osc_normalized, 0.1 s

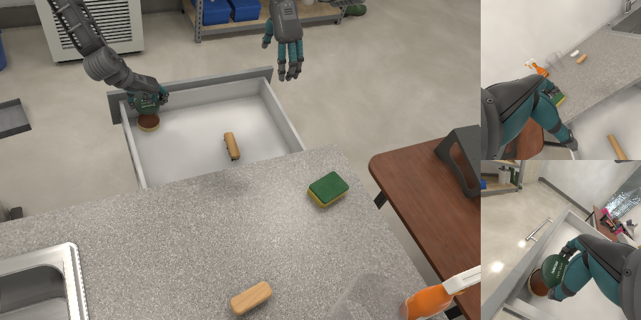R 222 -343 108, -4 2 -100, 0 100 2, 74, tips 14 4 124, 24 93 126, 7 93 125, -10 43 55. L 454 -72 418, 0 0 -100, -100 0 0, 96, tips 15 12 123, 21 -106 124, 4 -106 125, -13 -107 122. Base. Camera 1099 -484 1017, -52 30 -80, 35 93 12

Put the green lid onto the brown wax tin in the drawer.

[-0.005, -0.005, -0.018, 0.000, 0.000, 0.000, -0.24, 0.000, 0.000, 0.000, 0.000, 0.000, 0.000, 0.000, 0.000, 0.000, 0.000, 0.000, 0.000, 0.000, 0.000, 0.000, 0.000, 0.000, 0.000, -1.00, 0.000, 0.000, 0.000, 0.000, 0.000, 0.000, 0.000, 0.000, 0.000, 0.000, 0.000, 0.000, 0.000, 0.000, 0.000]
